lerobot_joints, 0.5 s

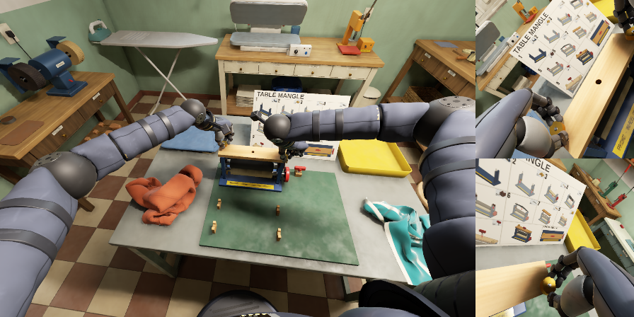R joints 89 42 -108 104 -125 94 -52, 539 -267 199, 0 0 -100, 48 -88 0, 13, tips 9 33 123, 23 64 125, 6 57 123, -10 43 56, -22 42 51. L joints 75 11 -84 64 70 -49 10, 648 -57 201, 0 0 -100, -69 72 -1, 16, tips 21 -32 124, 24 -61 124, 5 -63 125, -10 -43 56, -22 -42 51. Torso joints 801. Base. Camera 124 -15 710, 65 -12 -75, -18 -98 0
{"right_j1.pos": 89.3, "right_j2.pos": 42.5, "right_j3.pos": -108.4, "right_j4.pos": 104.3, "right_j5.pos": -125.1, "right_j6.pos": 94.4, "right_j7.pos": -52.1, "right_grip.pos": 13, "right_thumb_x.pos": 9.2, "right_thumb_y.pos": 32.9, "right_thumb_z.pos": 122.8, "right_index_x.pos": 23.5, "right_index_y.pos": 63.6, "right_index_z.pos": 124.9, "right_middle_x.pos": 6.1, "right_middle_y.pos": 57.3, "right_middle_z.pos": 122.5, "right_ring_x.pos": -9.7, "right_ring_y.pos": 42.7, "right_ring_z.pos": 55.9, "right_little_x.pos": -21.8, "right_little_y.pos": 41.8, "right_little_z.pos": 50.8, "left_j1.pos": 75.1, "left_j2.pos": 10.7, "left_j3.pos": -84.3, "left_j4.pos": 64.5, "left_j5.pos": 69.8, "left_j6.pos": -49.3, "left_j7.pos": 9.8, "left_grip.pos": 16, "left_thumb_x.pos": 20.9, "left_thumb_y.pos": -31.6, "left_thumb_z.pos": 123.6, "left_index_x.pos": 24.3, "left_index_y.pos": -61.1, "left_index_z.pos": 124.4, "left_middle_x.pos": 4.6, "left_middle_y.pos": -63.5, "left_middle_z.pos": 124.7, "left_ring_x.pos": -9.8, "left_ring_y.pos": -42.6, "left_ring_z.pos": 56.0, "left_little_x.pos": -22.0, "left_little_y.pos": -42.0, "left_little_z.pos": 51.0, "t1.pos": 801.0, "forward.pos": 0.0, "left.pos": 0.0, "turn_left.pos": 0.0}

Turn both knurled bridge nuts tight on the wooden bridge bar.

{"right_j1.pos": 89.5, "right_j2.pos": 42.0, "right_j3.pos": -108.1, "right_j4.pos": 103.1, "right_j5.pos": -125.3, "right_j6.pos": 92.6, "right_j7.pos": -54.3, "right_grip.pos": 33, "right_thumb_x.pos": 12.1, "right_thumb_y.pos": 19.1, "right_thumb_z.pos": 123.8, "right_index_x.pos": 22.6, "right_index_y.pos": 75.4, "right_index_z.pos": 125.0, "right_middle_x.pos": 5.7, "right_middle_y.pos": 72.9, "right_middle_z.pos": 124.0, "right_ring_x.pos": -9.7, "right_ring_y.pos": 42.7, "right_ring_z.pos": 58.9, "right_little_x.pos": -21.8, "right_little_y.pos": 40.8, "right_little_z.pos": 53.8, "left_j1.pos": 75.3, "left_j2.pos": 10.0, "left_j3.pos": -84.0, "left_j4.pos": 62.5, "left_j5.pos": 71.2, "left_j6.pos": -49.9, "left_j7.pos": 7.5, "left_grip.pos": 36, "left_thumb_x.pos": 17.8, "left_thumb_y.pos": -17.8, "left_thumb_z.pos": 123.9, "left_index_x.pos": 24.4, "left_index_y.pos": -75.2, "left_index_z.pos": 124.5, "left_middle_x.pos": 5.8, "left_middle_y.pos": -74.5, "left_middle_z.pos": 124.8, "left_ring_x.pos": -9.8, "left_ring_y.pos": -40.6, "left_ring_z.pos": 59.0, "left_little_x.pos": -22.0, "left_little_y.pos": -42.0, "left_little_z.pos": 53.0, "t1.pos": 801.1, "forward.pos": 0.0, "left.pos": 0.0, "turn_left.pos": 0.0}
